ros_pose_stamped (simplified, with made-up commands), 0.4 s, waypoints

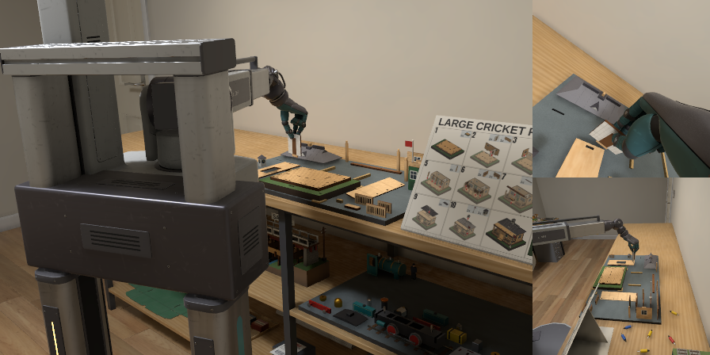R 827 84 130, 1 0 -100, 84 -55 1, 0, tips 15 40 122, 23 56 121, 6 55 123, -8 29 66, -17 31 58. Base. Camera -1029 -689 550, 87 41 -27, 42 -91 -5
pose: {position: {x: 0.8271, y: 0.0837, z: 0.1304}, orientation: {x: 0.880, y: 0.476, z: 0.002, w: 0.002}}
gripper: {position: 0.0004}
thumb: {thumb_x: 0.0150, thumb_y: 0.0402, thumb_z: 0.1220}
index: {index_x: 0.0234, index_y: 0.0558, index_z: 0.1214}
middle: {middle_x: 0.0065, middle_y: 0.0553, middle_z: 0.1228}
ring: {ring_x: -0.0082, ring_y: 0.0289, ring_z: 0.0657}
little: {little_x: -0.0167, little_y: 0.0312, little_z: 0.0577}
base: {forward: 0.0000, left: 0.0000, turn_left: 0.000}

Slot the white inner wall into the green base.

pose: {position: {x: 0.7673, y: 0.0232, z: 0.1322}, orientation: {x: 0.963, y: 0.270, z: 0.002, w: 0.008}}
gripper: {position: 0.0000}
thumb: {thumb_x: 0.0159, thumb_y: 0.0475, thumb_z: 0.1187}
index: {index_x: 0.0230, index_y: 0.0536, index_z: 0.1204}
middle: {middle_x: 0.0058, middle_y: 0.0507, middle_z: 0.1210}
ring: {ring_x: -0.0087, ring_y: 0.0291, ring_z: 0.0640}
little: {little_x: -0.0158, little_y: 0.0307, little_z: 0.0587}
base: {forward: -0.0001, left: -0.0002, turn_left: 0.000}
